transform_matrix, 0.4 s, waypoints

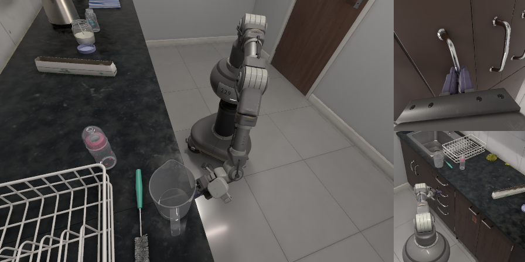R 734 53 35, 71 -56 -43, -30 31 -90, 12. Camera 977 168 759, -61 -25 -76, -45 89 8
matrix: -0.639 -0.298 0.709 0.734 -0.768 0.308 -0.562 0.053 -0.051 -0.903 -0.426 0.035; gripper: 0.012

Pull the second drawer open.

matrix: -0.636 -0.299 0.711 0.616 -0.770 0.300 -0.563 0.171 -0.045 -0.906 -0.422 0.038; gripper: 0.008
